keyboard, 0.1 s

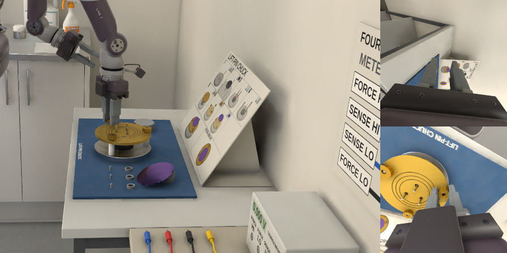R -186 556 1502, 0 100 0, -69 0 73, 23. L -296 481 1873, 89 45 -8, 45 -89 -3, 30. Base. Camera 642, 3 35 94, 100 -8 0

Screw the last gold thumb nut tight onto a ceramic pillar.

R> x6
